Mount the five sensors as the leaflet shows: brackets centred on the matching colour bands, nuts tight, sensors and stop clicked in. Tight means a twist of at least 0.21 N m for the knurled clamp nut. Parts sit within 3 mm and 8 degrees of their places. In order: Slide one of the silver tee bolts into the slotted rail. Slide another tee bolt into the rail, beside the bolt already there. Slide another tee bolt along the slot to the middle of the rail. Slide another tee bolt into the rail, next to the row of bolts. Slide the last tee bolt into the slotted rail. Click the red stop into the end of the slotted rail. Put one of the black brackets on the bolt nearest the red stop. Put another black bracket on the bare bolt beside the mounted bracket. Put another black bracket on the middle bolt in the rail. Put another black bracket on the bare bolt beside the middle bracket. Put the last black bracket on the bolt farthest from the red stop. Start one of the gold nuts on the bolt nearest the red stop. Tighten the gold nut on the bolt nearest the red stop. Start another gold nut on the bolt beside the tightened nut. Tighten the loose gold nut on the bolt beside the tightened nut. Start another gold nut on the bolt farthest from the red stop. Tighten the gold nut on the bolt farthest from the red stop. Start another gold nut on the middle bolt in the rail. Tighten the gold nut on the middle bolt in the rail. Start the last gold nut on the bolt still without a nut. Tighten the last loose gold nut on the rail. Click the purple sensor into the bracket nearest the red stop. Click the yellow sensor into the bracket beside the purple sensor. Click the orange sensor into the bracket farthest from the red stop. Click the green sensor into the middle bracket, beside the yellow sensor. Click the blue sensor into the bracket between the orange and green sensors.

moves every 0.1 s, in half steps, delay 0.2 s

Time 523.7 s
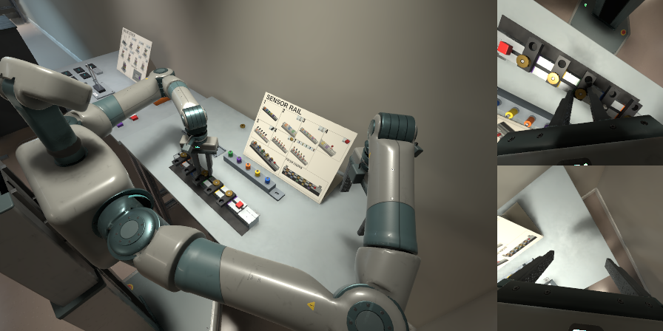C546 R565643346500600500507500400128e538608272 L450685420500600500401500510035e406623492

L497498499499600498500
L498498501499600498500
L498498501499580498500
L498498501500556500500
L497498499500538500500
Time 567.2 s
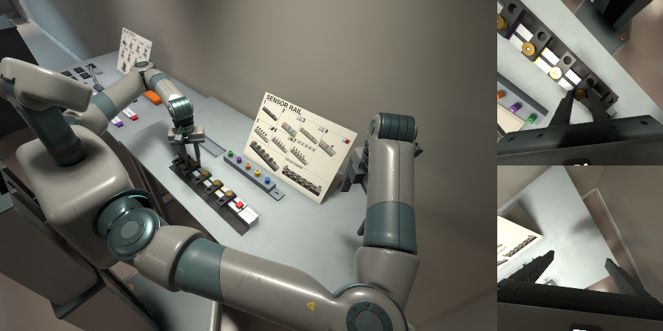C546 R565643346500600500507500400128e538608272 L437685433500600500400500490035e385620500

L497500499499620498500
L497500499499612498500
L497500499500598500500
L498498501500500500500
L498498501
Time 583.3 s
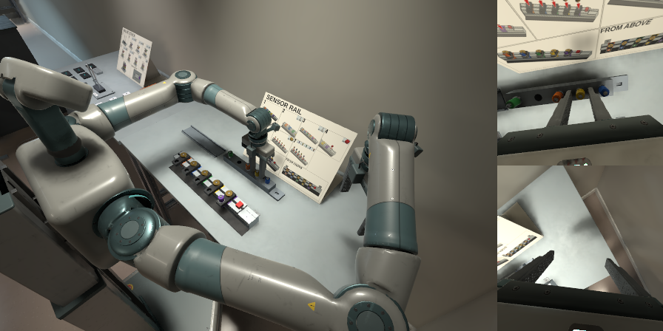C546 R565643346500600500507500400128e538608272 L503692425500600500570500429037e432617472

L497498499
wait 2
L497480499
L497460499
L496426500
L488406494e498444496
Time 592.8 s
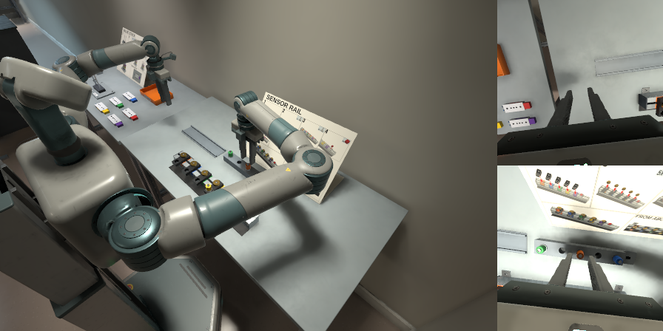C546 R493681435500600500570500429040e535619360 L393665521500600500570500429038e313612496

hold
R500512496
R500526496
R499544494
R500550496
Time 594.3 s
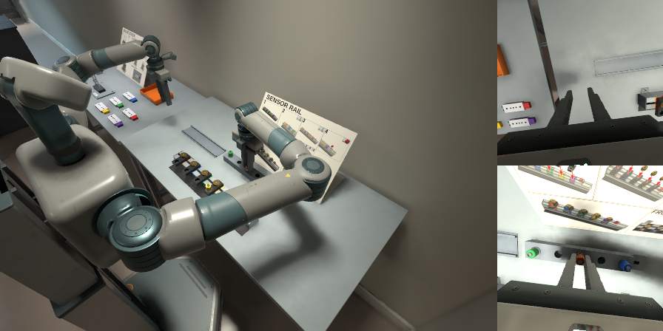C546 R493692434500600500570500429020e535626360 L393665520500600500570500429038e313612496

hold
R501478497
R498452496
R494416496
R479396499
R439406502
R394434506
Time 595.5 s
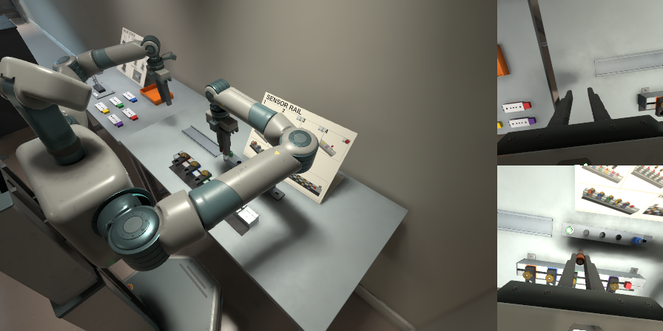C546 R463670436500600500570500429020e524612377 L393665521500600500570500429038e313612496

R344484507
R344484507
R350488507
R378514505
R412538502
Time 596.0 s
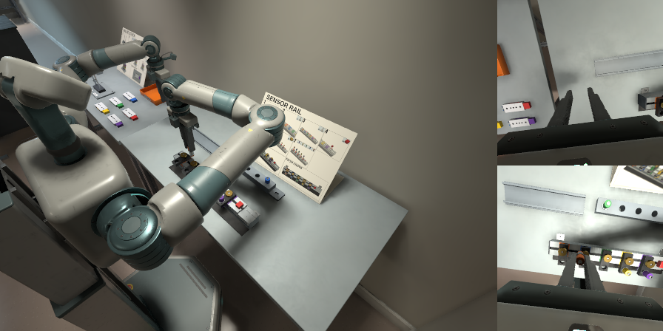C546 R428667438500600500570500429020e502607398 L393665520500600500570500429038e313612496

R453544500
R481532498
R496514497500500500500
hold
hold
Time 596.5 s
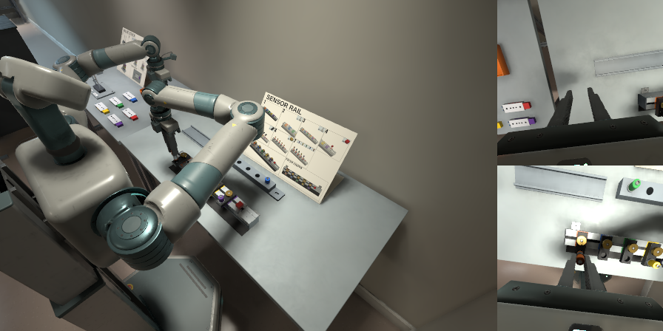C546 R417674439500600500570500429020e494611404 L394665520500600500570500429038e313612496

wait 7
R500498496
hold
hold
R501498497
hold
hold
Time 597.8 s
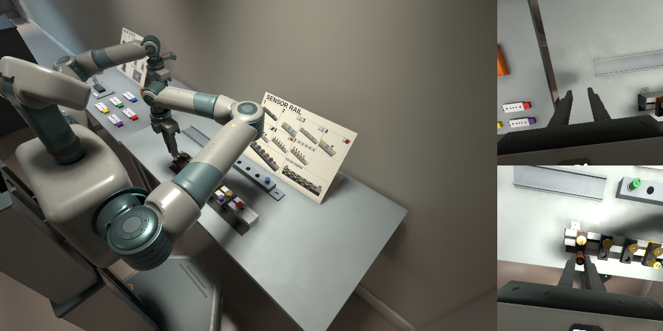C546 R417674439500600500570500429020e494611404 L393665520500600500570500429038e313612496

R499502498
R500506500
R500510500
R500512500
R499512498
R499512498
R499512498
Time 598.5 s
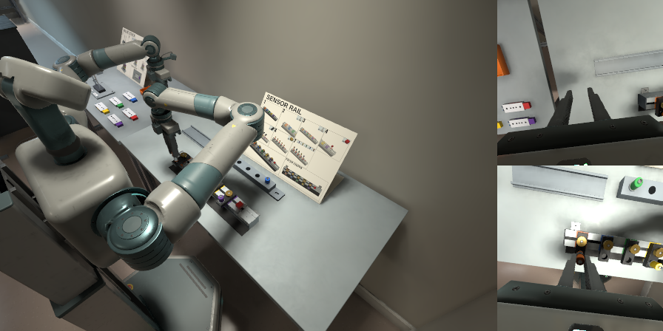C546 R417677439500600500570500429020e494613404 L393665520500600500570500429038e313612496

R501512497
R500512496
R500512496
R500512496
R501510497
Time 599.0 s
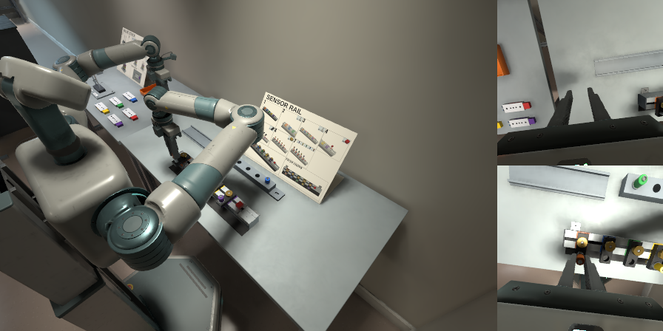C546 R417680439500600500570500429020e494615404 L393665520500600500570500429038e313612496

R501510497
R501512497
R498512496
R498512496
R501512497
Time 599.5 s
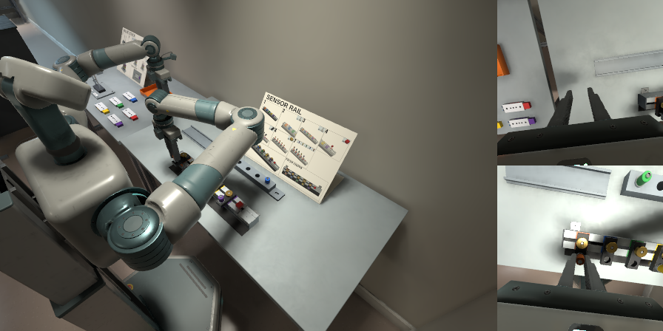C546 R417683439500600500570500429020e494616404 L393665520500600500570500429038e313612496

R501512497
R501512497
R501498497
hold
hold
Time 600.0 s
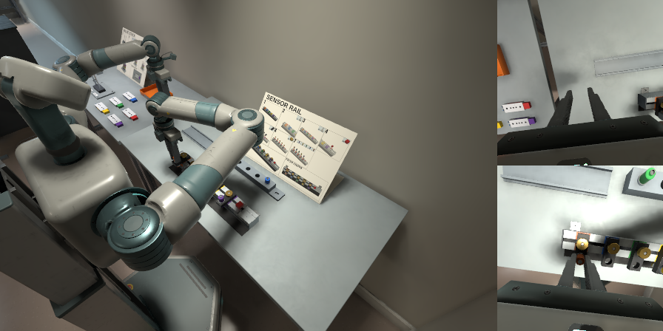C546 R417685440500600500570500429020e494617404 L393665520500600500570500429038e313612496

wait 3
R500496496
R500494496
hold
hold
R500498496
hold
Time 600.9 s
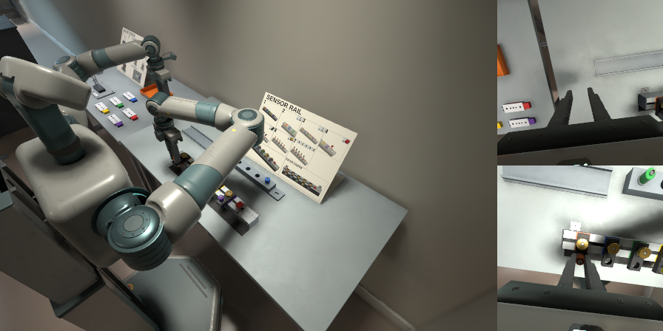C546 R417685440500600500570500429020e494617404 L393665520500600500570500429038e313612496

hold
hold
R501498497
hold
hold
hold
R501498497500500500518
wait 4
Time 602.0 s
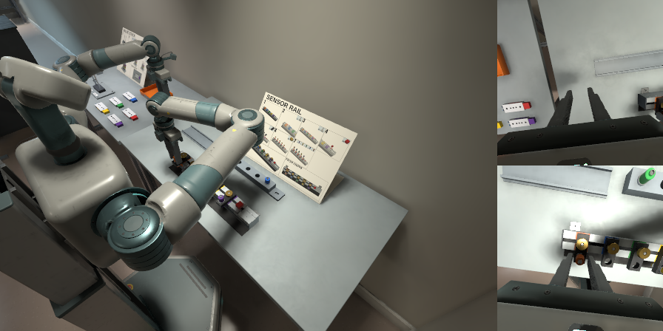C546 R417685440500600500570500429038e494617404 L394665520500600500570500429038e313612496

R498484496
R498464496
R519446502500500500505
R552440511
R593454523500500500497
R625480530
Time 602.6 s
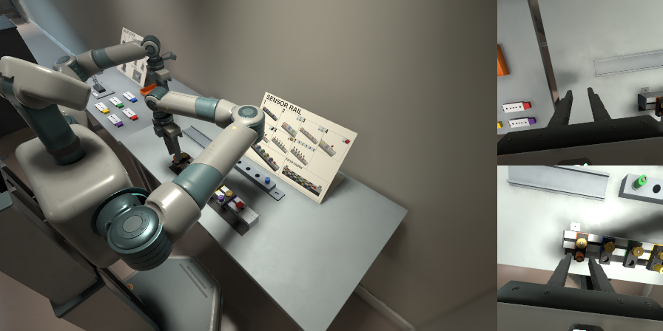C546 R420677441500600500570500429043e496613403 L393665520500600500570500429038e313612496

R642502534
R648512536
R648514536
R647514534
R636514531
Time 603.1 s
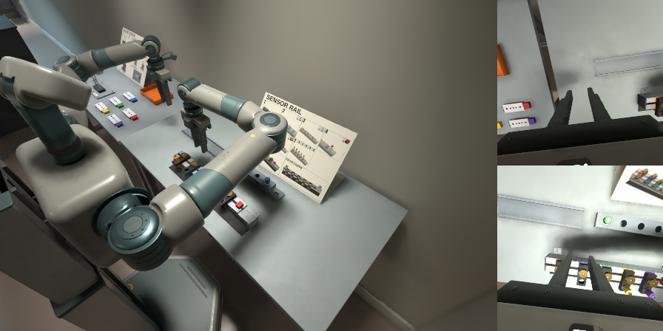C546 R451676449499600499570500429040e512614390 L394665520500600500570500429038e313612496

R618516524
R581518517
R543518506
R513512500
hold
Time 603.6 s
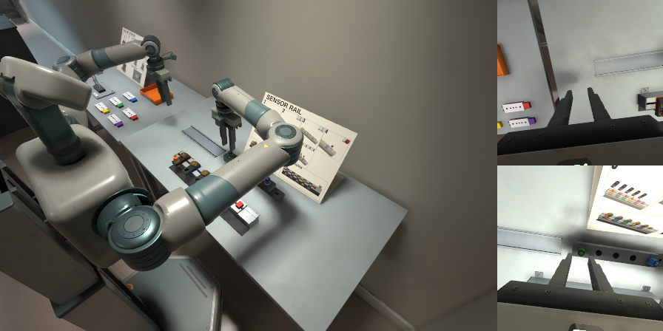C546 R474680454499600499570500429040e520617383 L394665520500600500570500429038e313612496

R499500498
hold
hold
R499510498
R499524498
R498542496
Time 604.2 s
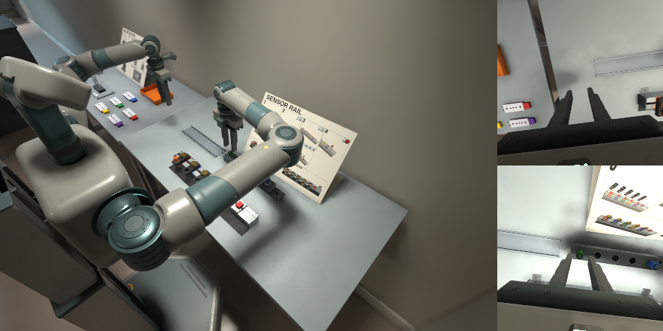C546 R474682454500600500570500429040e520617383 L393665520500600500570500429038e313612496

R497552495
R499544494
R500528496
hold
R498504496
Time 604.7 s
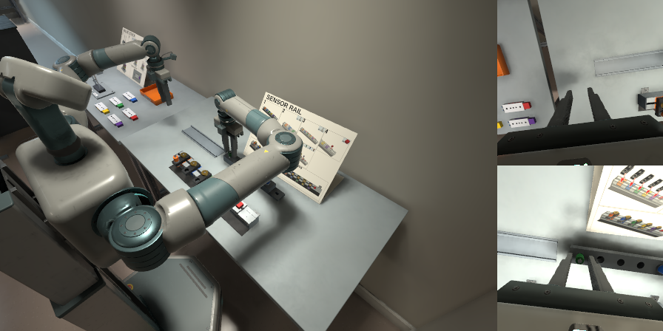C546 R474691454500600500570500429040e520623383 L394665520500600500570500429038e313612496

hold
R501498497500500500460
hold
hold
hold
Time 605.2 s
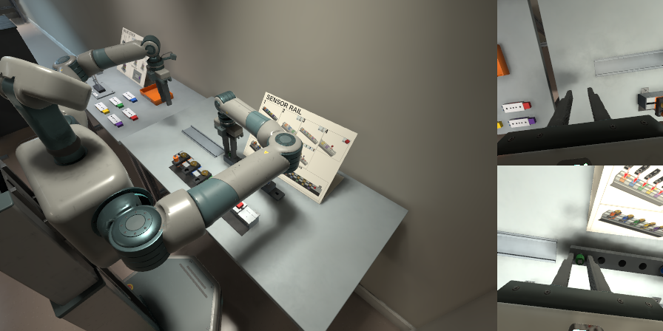C546 R474692454500600500570500429020e520623383 L393665520500600500570500429038e313612496

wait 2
R498476496
R498450496
R496412491
R485392478
R460404444
R434434407
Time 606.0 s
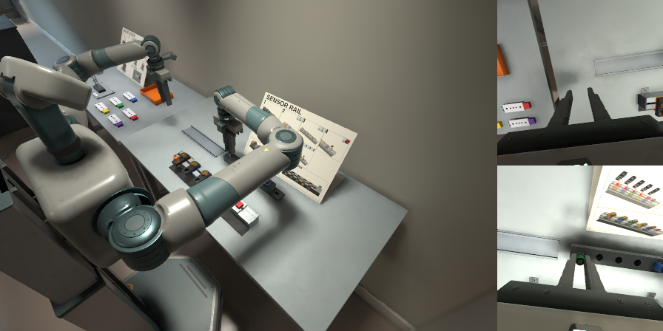C546 R473682453500600500570500429020e520616382 L394665520500600500570500429038e313612496

R414462379
R404472368
R404478366e502478495
R405482370e496476502
R420508392
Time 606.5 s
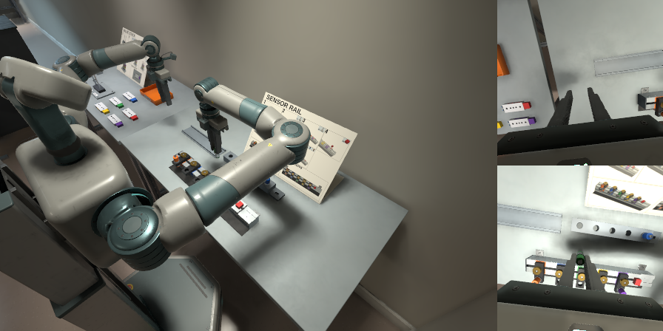C546 R457669432501600501570500429020e523609378 L393665520500600500570500429038e313612496

R439534418
R466542452
R485534478
R497518493
R498506496
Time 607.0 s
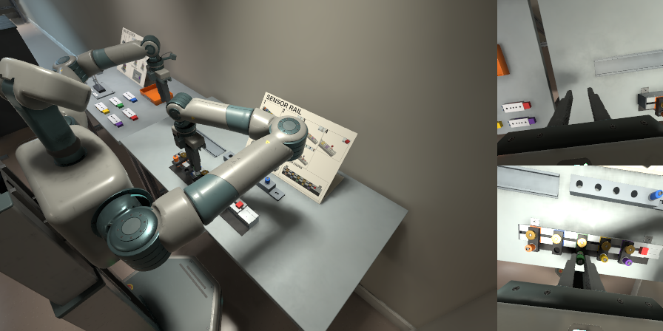C546 R443673413501600500570499429020e521610381 L393665520500600500570500429038e313612496

hold
hold
hold
hold
hold
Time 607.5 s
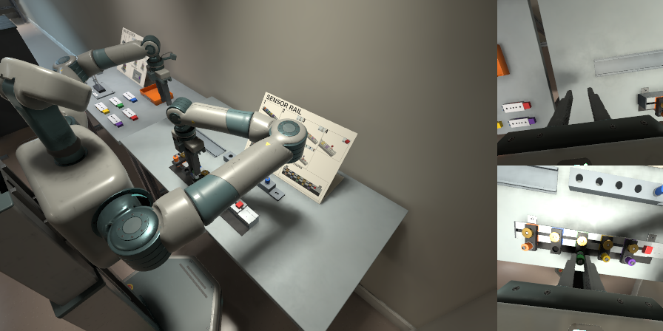C546 R443675413500600500570500429020e521611381 L393665520500600500570500429038e313612496

R499500498
R499504498
R499510498
R499512498
R501512497
R501512497
R501512497
R498512496
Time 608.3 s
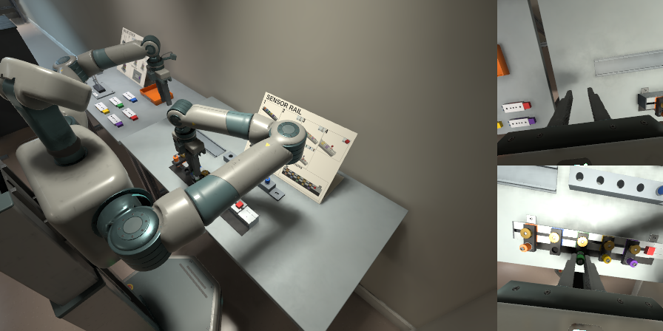C546 R443677413500600499570500429020e521613381 L393665520500600500570500429038e313612496

R498512496
R499512498
R501512497
R501512497
R500512496
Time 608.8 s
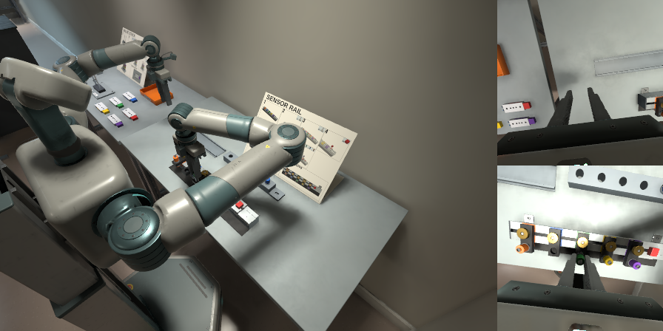C546 R443680413500600499570500429020e521615381 L393665520500600500570500429038e313612496

R498512496
R499510498
R499510498
R501512497
R501512497
